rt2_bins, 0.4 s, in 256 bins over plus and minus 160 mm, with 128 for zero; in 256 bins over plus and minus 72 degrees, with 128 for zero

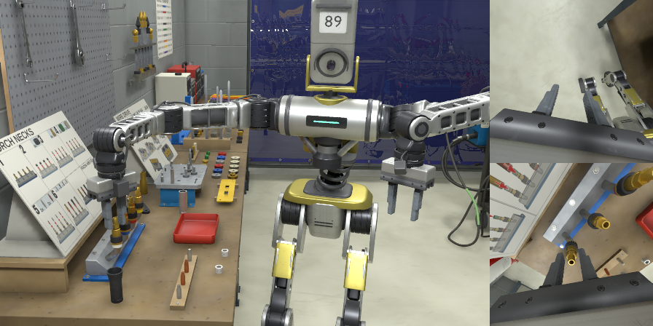R 542 -451 137, 0 0 -100, -92 39 0, 27. L 375 223 183, 0 0 -100, -46 -89 0, 47. Base. Camera 1493 156 618, -92 -27 -29, -28 96 1

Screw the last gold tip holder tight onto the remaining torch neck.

0 128 128 127 127 128 209 191 128 128 128 128 128 128 145 128 128 128
